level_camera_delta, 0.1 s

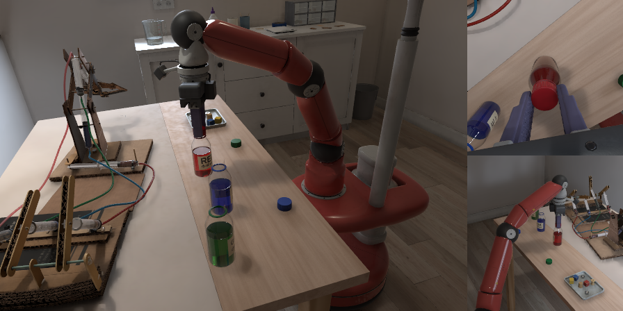R -98 317 722, 0 100 0, 12 0 99, 29. Camera 443, -2 48 88, 100 5 0

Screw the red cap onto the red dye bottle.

R498508498501559499471
